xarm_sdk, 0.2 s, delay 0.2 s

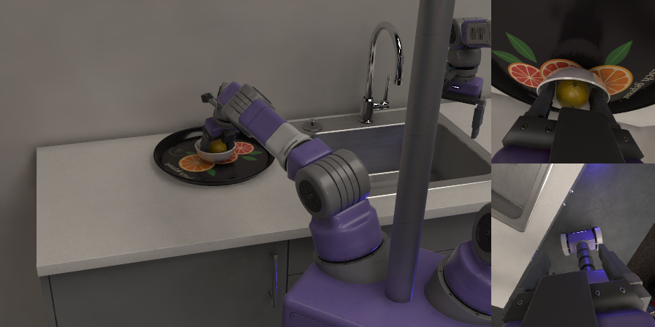R 427 51 285, 0 0 -100, 0 -100 0, 94. L 460 725 40, 23 39 -89, -87 50 0, 66. Camera -1085 -285 984, 76 45 -48, 51 -86 0
right.set_servo_cartesian([426.6, 50.9, 284.6, 180.0, 0.0, 0.0])
right.set_gripper_position(850)
left.set_servo_cartesian([460.2, 724.8, 39.9, -179.9, 27.1, -119.9])
left.set_gripper_position(601)

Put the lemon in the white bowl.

right.set_servo_cartesian([426.5, 50.6, 284.8, 180.0, 0.0, 0.0])
left.set_servo_cartesian([454.8, 716.9, 74.2, -179.9, 27.2, -119.9])
